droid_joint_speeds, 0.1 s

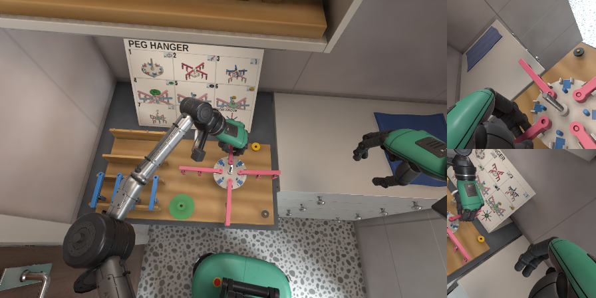R joints 158 35 -133 111 -60 47 -151, 452 -68 348, -1 -1 -100, 87 50 -2, 40, tips 15 19 124, 23 74 125, 7 74 125, -10 41 66, -22 39 60. L joints 65 48 -57 80 100 -78 -62, 531 205 114, 4 2 -100, -8 100 2, 7, tips 15 -35 124, 23 -57 125, 5 -56 125, -10 -43 56, -22 -42 51. Torso joints 321. Base. Camera 256 215 747, 40 2 -92, 18 -98 6

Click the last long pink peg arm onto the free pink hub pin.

[0.00, 0.00, 0.00, 0.00, 0.00, 0.00, 0.00, 0.59, 0.000, 0.000, 0.000, 0.000, 0.000, 0.000, 0.000, 0.000, 0.000, 0.000, 0.000, 0.000, 0.000, 0.000, 0.000, -0.03, 0.01, -0.02, 0.06, -0.05, 0.03, -0.07, 1.00, 0.006, -0.091, -0.054, -0.008, 0.048, -0.019, -0.006, 0.046, -0.035, 0.000, 0.000, 0.000, 0.000, 0.000, 0.000, 0.000, 0.000, 0.000, 0.00]
